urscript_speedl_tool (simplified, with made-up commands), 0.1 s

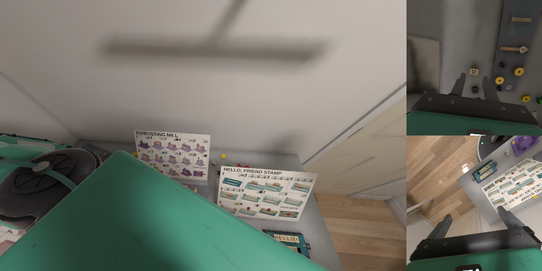R 530 333 38, 0 100 0, -88 0 48, 110. L -661 747 331, 1 100 0, 49 0 87, 40. Base. Head 29 52. Camera 828, 0 78 62, 100 0 0

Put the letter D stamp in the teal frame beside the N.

right: speedl(in_tool([0.000, 0.000, 0.000, 0.00, 0.00, 0.00]), a=5)
right: rq_move(0)
left: speedl(in_tool([-0.001, 0.000, 0.048, 0.00, 0.00, 0.00]), a=5)
left: rq_move(162)
set_base([0.000, 0.000, 0.00])
set_head([0.00, 0.00])
